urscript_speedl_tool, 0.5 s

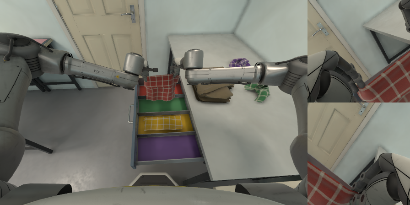R 129 456 582, -4 99 16, -15 -17 97, 0, tips 17 43 136, 26 57 136, 7 57 136, -11 51 132. L -46 451 551, 8 98 17, -2 17 -99, 24, tips 15 -30 135, 24 -70 136, 6 -71 135, -11 -71 132. Base. Head 0 52. Camera 1374, 0 79 62, 100 0 0

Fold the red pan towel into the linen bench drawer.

speedl(in_tool([-0.007, 0.061, 0.023, 0.00, 0.00, 0.00]), a=5) # right
rq_move(254) # right
set_thumb([0.000, 0.000, 0.000]) # right
set_index([0.000, 0.000, 0.000]) # right
set_middle([0.000, 0.000, 0.000]) # right
set_ring([0.000, 0.000, 0.000]) # right
speedl(in_tool([-0.005, -0.063, 0.021, 0.00, 0.00, 0.00]), a=5) # left
rq_move(196) # left
set_thumb([0.000, 0.000, 0.000]) # left
set_index([0.000, 0.000, 0.000]) # left
set_middle([0.000, 0.000, 0.000]) # left
set_ring([0.000, 0.000, 0.000]) # left
set_base([0.000, 0.000, 0.000])
set_head([0.00, 0.00])
